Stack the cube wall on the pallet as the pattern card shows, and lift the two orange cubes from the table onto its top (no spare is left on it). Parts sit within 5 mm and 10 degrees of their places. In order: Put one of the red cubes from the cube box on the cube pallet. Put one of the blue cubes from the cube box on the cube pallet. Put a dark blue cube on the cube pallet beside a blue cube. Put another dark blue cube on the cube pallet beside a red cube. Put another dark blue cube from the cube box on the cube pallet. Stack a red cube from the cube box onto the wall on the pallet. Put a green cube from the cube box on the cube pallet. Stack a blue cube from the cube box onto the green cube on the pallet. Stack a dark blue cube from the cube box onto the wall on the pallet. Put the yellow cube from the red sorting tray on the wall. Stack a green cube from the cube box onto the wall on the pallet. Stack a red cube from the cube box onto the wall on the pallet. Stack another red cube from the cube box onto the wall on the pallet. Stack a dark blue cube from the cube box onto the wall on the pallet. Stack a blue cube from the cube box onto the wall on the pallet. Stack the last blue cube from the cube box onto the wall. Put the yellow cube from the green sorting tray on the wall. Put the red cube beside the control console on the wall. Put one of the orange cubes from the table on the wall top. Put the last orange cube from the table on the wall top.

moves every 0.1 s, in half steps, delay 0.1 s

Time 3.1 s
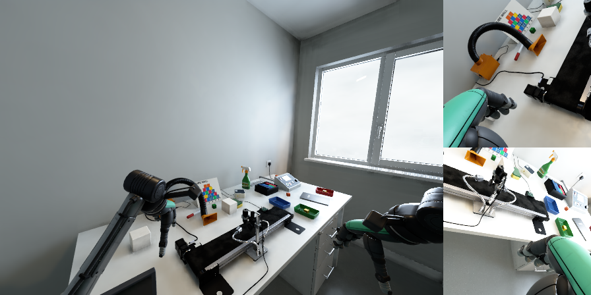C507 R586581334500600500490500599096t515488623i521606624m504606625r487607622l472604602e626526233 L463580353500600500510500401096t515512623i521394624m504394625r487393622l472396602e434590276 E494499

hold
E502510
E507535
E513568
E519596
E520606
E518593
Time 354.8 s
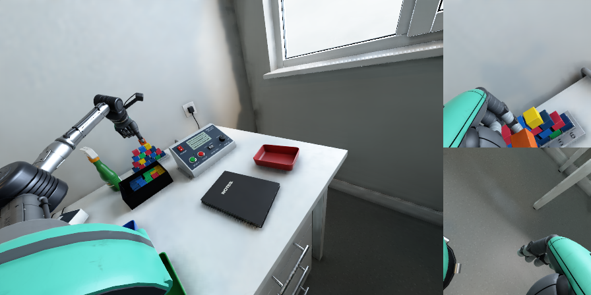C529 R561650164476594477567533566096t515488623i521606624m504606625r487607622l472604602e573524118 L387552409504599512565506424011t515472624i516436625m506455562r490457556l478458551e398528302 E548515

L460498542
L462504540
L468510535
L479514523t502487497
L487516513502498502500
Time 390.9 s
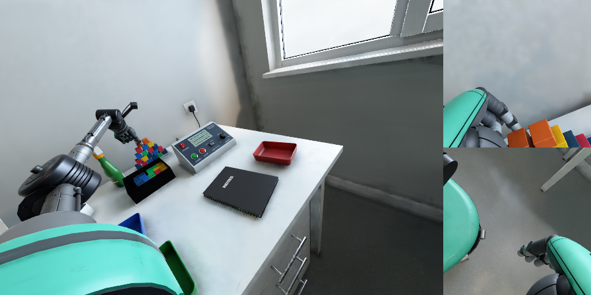C529 R535650138476594477567533566096t515488623i521606624m504606625r487607622l472604602e577527120 L374560420510597524573509433011t516472624i515436625m507455563r490457556l478458551e405532310 E548515

Lt500497499i501503499
Lt500501500i500499500
Lt500502500
Lt500502500i500498500
Lt500502500i500498500
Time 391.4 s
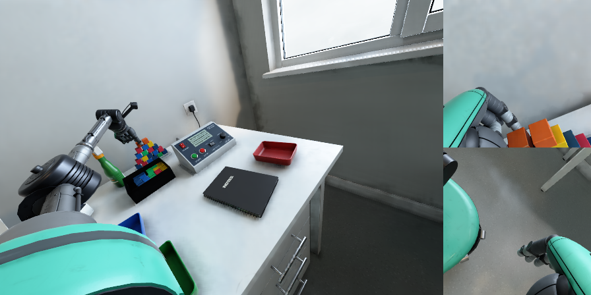C529 R535650138476594477567533566096t515488623i521606624m504606625r487607622l472604602e577527120 L374560420510597523573509433014t516473624i515434625m507455563r490457556l478458551e405532310 E548515

Lt500505500i500495500m500500502r500501501l500501501
Lm500501506r500500503l500502504
Lm500502507r500501504l500501503
Lt499501500m500501507r500503505l501502503
Lm500500506r500502506l501501504
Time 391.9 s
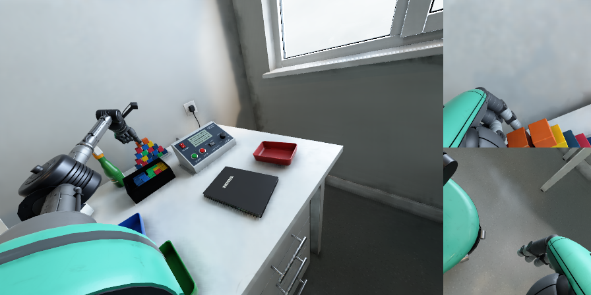C529 R535650138476594477567533566096t515488623i521606624m504606625r487607622l472604602e577527120 L374560420510597523573509433020t516478624i515429625m507457569r490458559l478460554e405532310 E548515

L500494500r500500504l501501504
L500490500r500499503
L502484500r500500502
L500480498m499500501l500500501
L500472496
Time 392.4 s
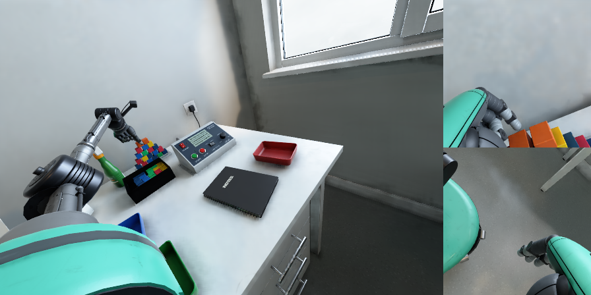C529 R535650138476594477567533566096t515488623i521606624m504606625r487607622l472604602e577527120 L375557420510597524573509433021t515478624i515428625m507457573r490459565l479461559e406533311 E548515

L500468496r500501501
L502468496
L504470496e517514517
L504476496
L502482496
